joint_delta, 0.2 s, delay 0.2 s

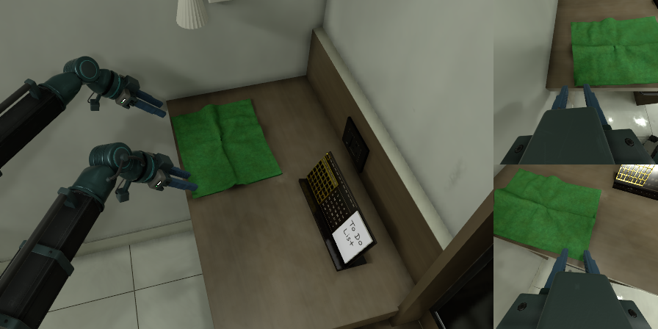R joints -13 97 97 -29 -62 51, 763 -111 840, 55 -31 -78, -50 -87 -1, 30. L joints 2 173 176 32 -61 -51, 920 97 847, 51 -44 -74, -65 -76 1, 30. Torso joints 536. Camera 310 -543 1706, 52 31 -80, 50 -86 0

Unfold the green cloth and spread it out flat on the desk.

R552503503642632192500 L530476476571571478500
